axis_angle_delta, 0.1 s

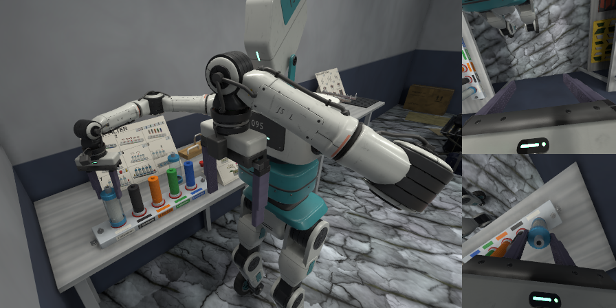R 534 -367 968, 0 0 -100, 75 -66 0, 57. L 406 170 1186, 0 0 -100, 0 100 0, 128. Base. Camera 669 468 1516, -58 -66 -48, -74 67 -2

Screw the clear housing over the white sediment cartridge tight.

right position: 0.1 0.0 0.0; rotation: 0.00 0.00 -1.00 11.1; gripper: 5.4
left position: 0.0 0.0 0.0
base: 0.0 0.0 0.0
